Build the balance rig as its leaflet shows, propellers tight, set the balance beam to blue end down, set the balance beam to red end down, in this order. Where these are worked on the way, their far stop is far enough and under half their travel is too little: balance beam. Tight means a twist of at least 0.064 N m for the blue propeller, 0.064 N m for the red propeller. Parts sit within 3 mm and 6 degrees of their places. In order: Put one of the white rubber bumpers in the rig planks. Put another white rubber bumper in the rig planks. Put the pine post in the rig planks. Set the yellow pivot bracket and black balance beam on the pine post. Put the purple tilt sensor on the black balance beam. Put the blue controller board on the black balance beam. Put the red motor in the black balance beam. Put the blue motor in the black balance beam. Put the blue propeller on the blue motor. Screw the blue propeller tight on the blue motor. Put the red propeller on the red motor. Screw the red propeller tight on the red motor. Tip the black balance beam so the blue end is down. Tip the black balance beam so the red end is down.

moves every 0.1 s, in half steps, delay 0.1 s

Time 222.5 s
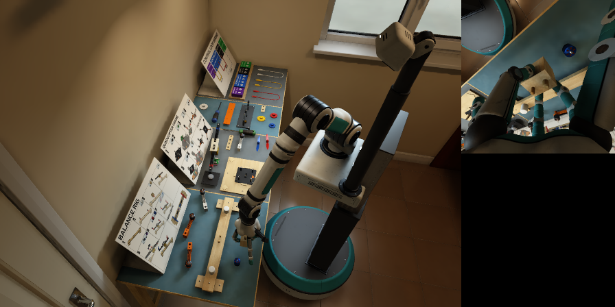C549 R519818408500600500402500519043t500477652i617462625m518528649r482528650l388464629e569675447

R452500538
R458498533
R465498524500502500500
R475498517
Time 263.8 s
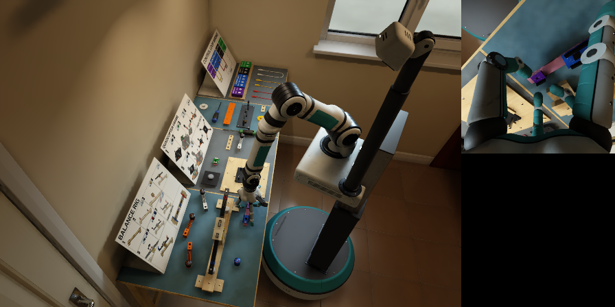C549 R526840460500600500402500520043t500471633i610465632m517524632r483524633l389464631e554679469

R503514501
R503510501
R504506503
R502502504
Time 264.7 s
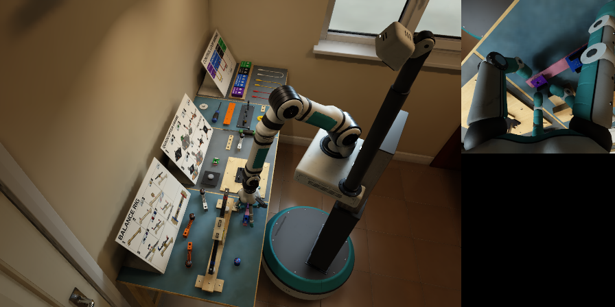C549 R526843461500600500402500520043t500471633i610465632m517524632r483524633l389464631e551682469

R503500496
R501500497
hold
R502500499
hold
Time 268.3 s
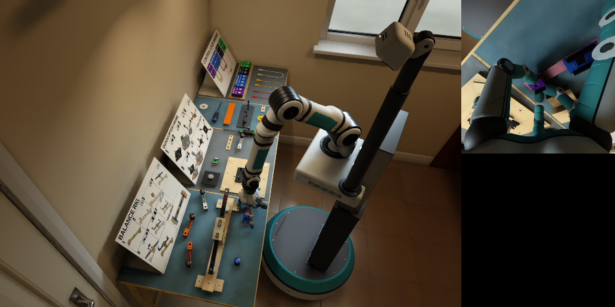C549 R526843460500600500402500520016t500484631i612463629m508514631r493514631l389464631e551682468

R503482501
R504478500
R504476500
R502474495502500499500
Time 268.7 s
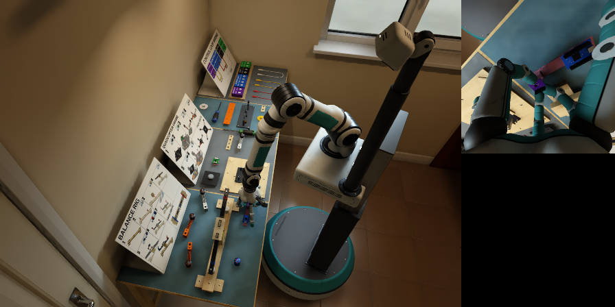C549 R526839460500600500402500520016t500484631i612463629m508514631r493514631l389464631e553679468

R497470486
R495462478504500500500
R496450471504500500500
R495438464504500500500
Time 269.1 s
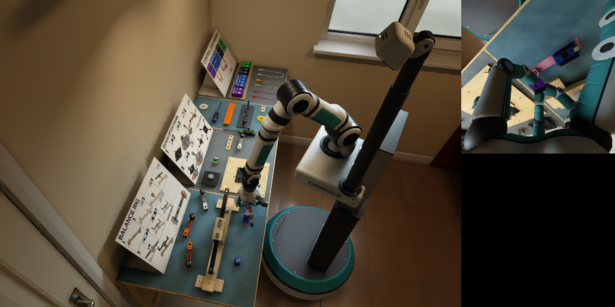C549 R525832456501600502402500520016t500484631i612463629m508514631r493514631l389464631e558675467

R494432462506500499500
R492434462506500499500
R488438459505500497500
R481448449508500498500
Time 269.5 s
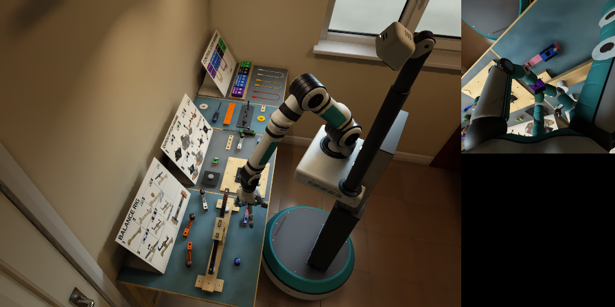C549 R523818448501600507402500520016t500484631i612463629m507514631r493514631l389464631e567667465

R473458438512500496500
R471462434513500495500
R471462434513500498500
R470462437513500498500
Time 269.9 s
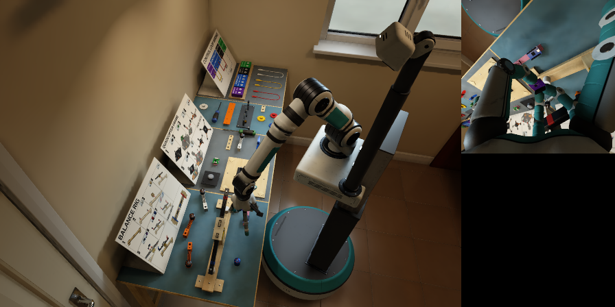C549 R517808434503599516402500520016t500484632i612463629m507514630r493514631l389464631e570667459

R470462437513500498500
R470464437511500499500
R471466439510500497500
R466478441512500496500
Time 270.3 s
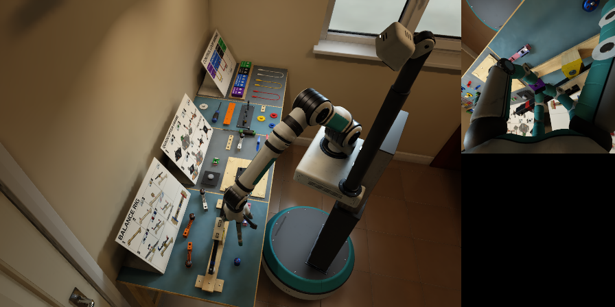C549 R510800420505597525402500520015t500484632i612463629m507514630r493514631l389464631e569671451

R458490445510500497500
R450502451510500497500
R443508455507500496500
R439512455507500496500
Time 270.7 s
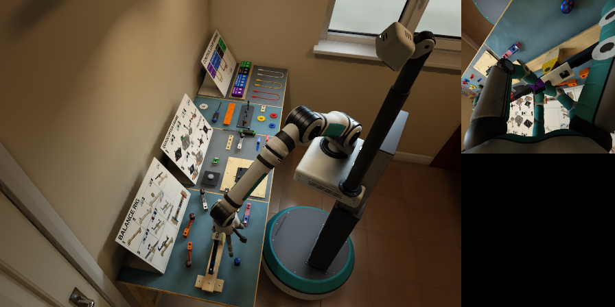C549 R499799408508594533402501520015t500484632i612463629m507514630r493514631l389464631e564683443

R443516459507500496500
R465526480
R489534501
R502530513
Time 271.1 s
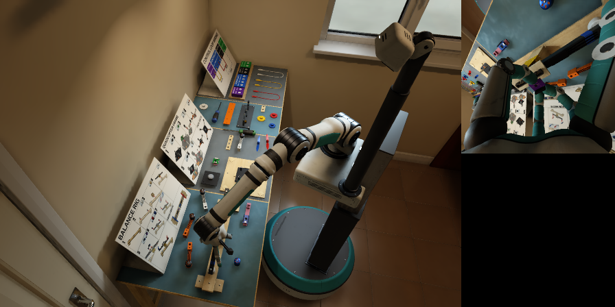C549 R489804402511593536402503520015t500484632i612463629m507514630r493514631l389464631e556702437

R504524512
R504512507
hold
R503498501
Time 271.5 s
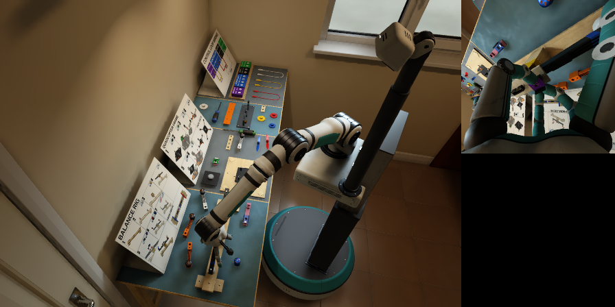C549 R489809403510593536402503520015t500484632i612463629m507514630r493514631l389464631e555703437

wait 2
R502500504
hold
R503502505
R503502505
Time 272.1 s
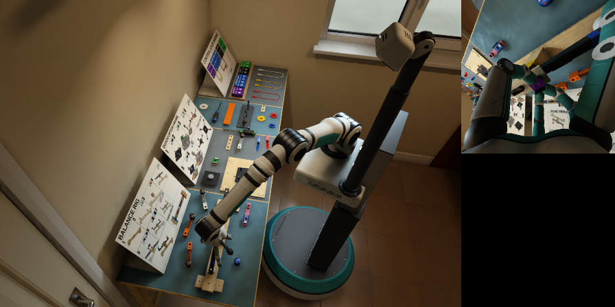C549 R489809404510593536402503520015t500484632i612463629m507514630r493514631l389464631e555703437

hold
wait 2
R502498504
R501498506
R503498505
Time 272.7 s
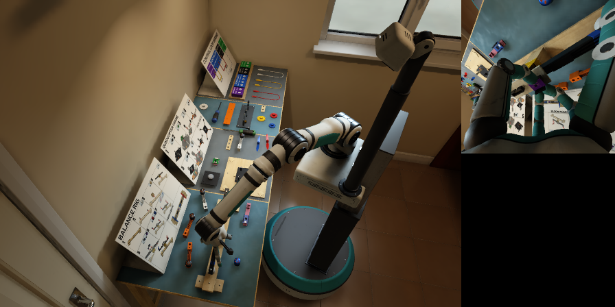C549 R489810404510593536402503520015t500484632i612463629m507514630r493514631l389464631e555703437

R503500505
R502502504
R501502502
hold
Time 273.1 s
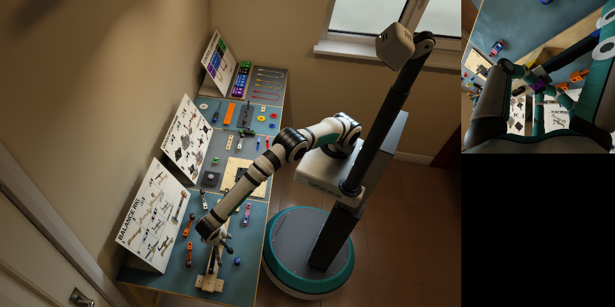C549 R489810405510593536402503520015t500484631i612463629m507514630r493514631l389464631e555703438

hold
hold
R501502502
hold
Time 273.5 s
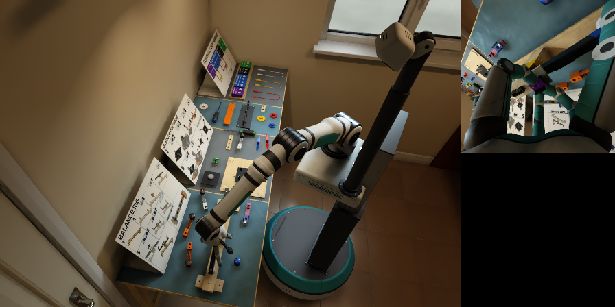C549 R489810405510593536402503520015t500484632i612463629m507514630r493514631l389464631e555703438

R501502502
hold
hold
hold
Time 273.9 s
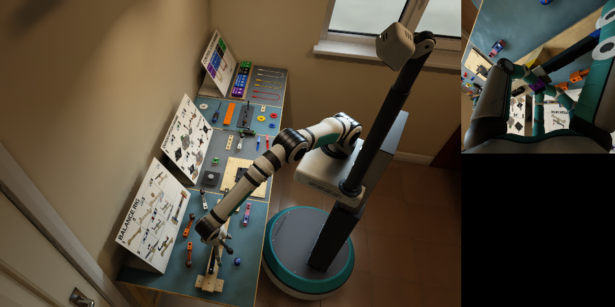C549 R489810405510593536402503520015t500484631i612463629m507514630r493514631l389464631e555703437

hold
R500500500
hold
hold
hold
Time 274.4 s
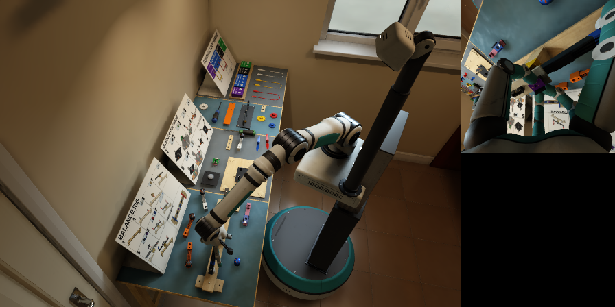C549 R489810404510593536402503520015t500484632i612463629m507514630r493514631l389464631e555704437

R501496502
hold
R501496502
hold
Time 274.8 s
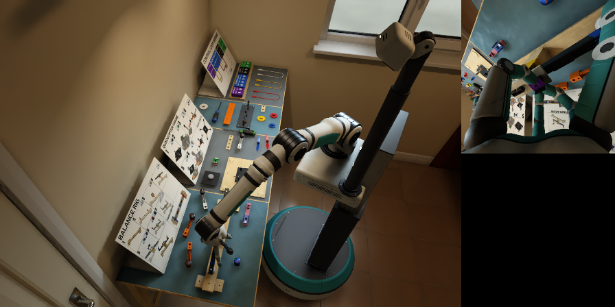C549 R489810404510593536402503520015t500484632i612463629m507514630r493514631l389464631e555703437

hold
hold
R500498500
R499498498
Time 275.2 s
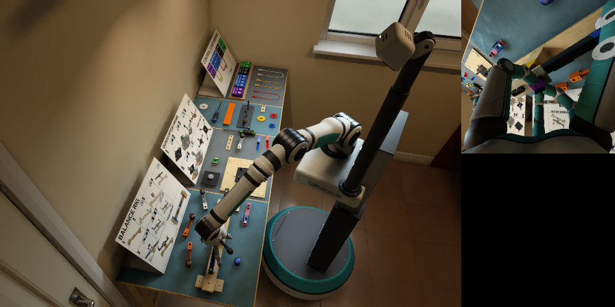C549 R489810404510593536402503520015t500484632i612463629m507514630r493514631l389464631e555703437

R500500500
hold
R504502503
R504502503
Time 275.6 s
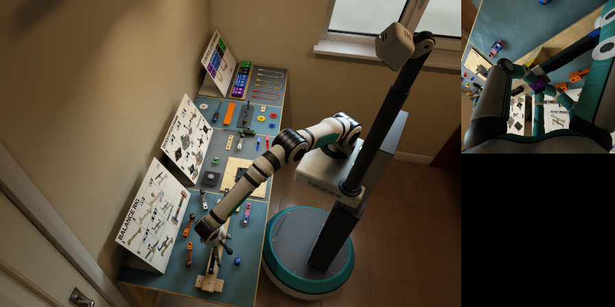C549 R489810404510593536402503520015t500484632i612463629m507514630r493514631l389464631e555704437

R502502504
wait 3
R504500503
R506500504
hold
R505500502
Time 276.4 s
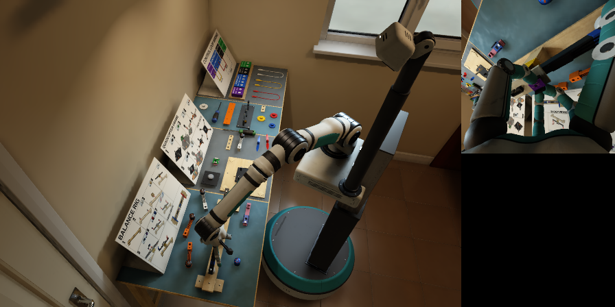C549 R489810404510593536402503520015t500484632i612463629m507513630r493513630l389464631e555703437

hold
hold
R505500504
R504502507
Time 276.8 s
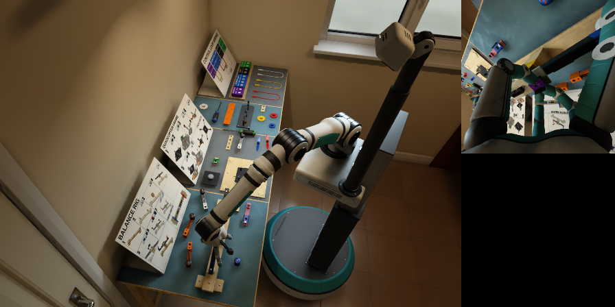C549 R489810404510593536402503520015t500484632i612463629m507514630r493514631l389464631e555703437

R503504505
R503506505
R503508505
R505506504
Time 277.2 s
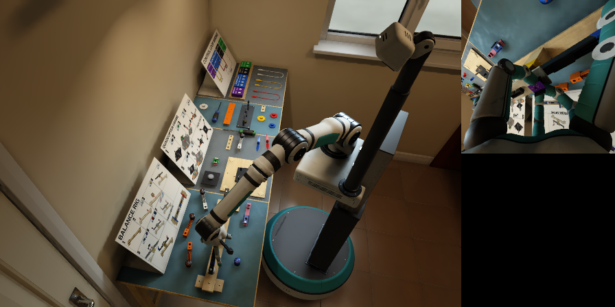C549 R489811405510593536402503520009t500488629i612463629m506511629r494511629l389464631e555703438

Rl501500501
hold
hold
hold
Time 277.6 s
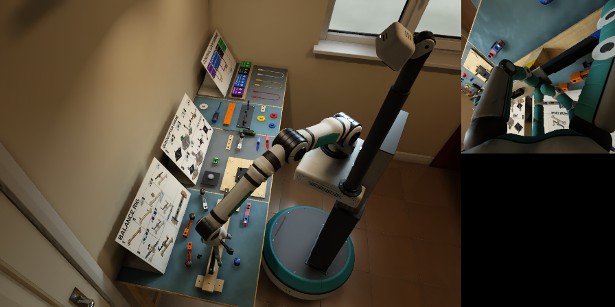C549 R489811405510593536402503520009t500488630i612463629m506511629r493511629l389464631e555703437

hold
hold
hold
hold
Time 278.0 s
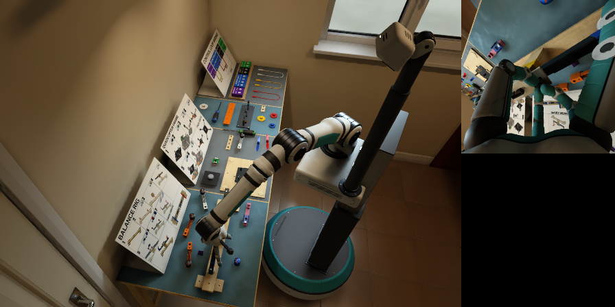C549 R489811405510593536402503520009t500488630i612463629m506511629r493511629l390464631e555704437

R504504503t500512490m497491494r504490493
R505500502t500505496m498496497r502495497
Rt500499500m500499500r500499500
Rm500501500r500501500
R504494500t500499500m501501500r499501500
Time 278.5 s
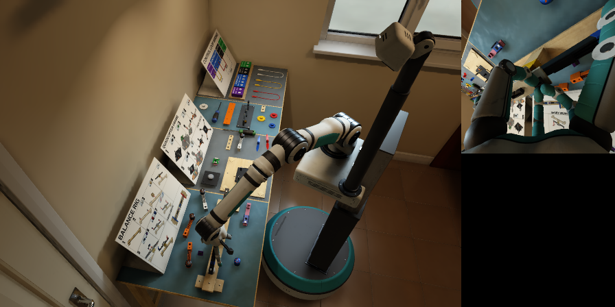C549 R489811405510593536402503520010t500487630i612463629m506511629r493511629l390464631e555703438

R505486497t500498500m501501500r499501500
R503474492t500495501m502503500r497503500l499500499
R501466488t500492501m505506501r495506501
R499462489t500490502i501500500m507508502r494508502l498499498
